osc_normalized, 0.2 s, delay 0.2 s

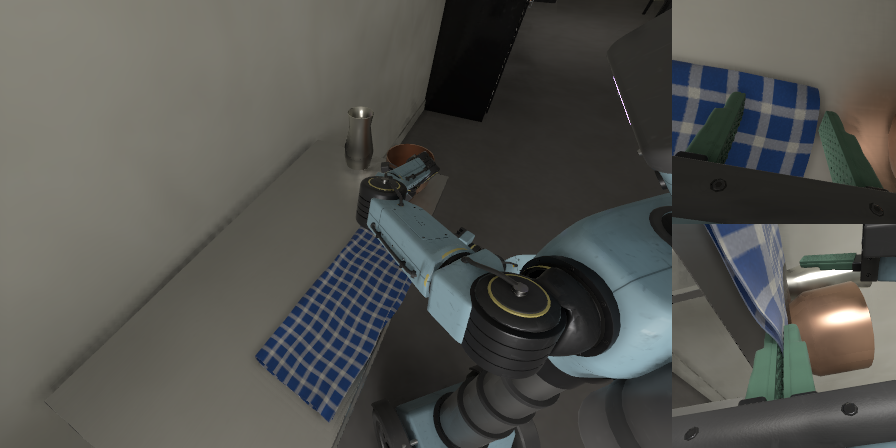R 470 -19 1, 91 41 0, 0 0 100, 3. L 595 105 45, 37 29 -88, 62 -78 0, 62. Camera -74 482 743, 65 -20 -73, -30 -96 -1

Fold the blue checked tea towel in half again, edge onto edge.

[0.000, 0.000, 0.000, 0.000, 0.000, 0.000, 1.00, 0.012, 0.017, -0.046, 0.010, -0.007, 0.002, -0.04]
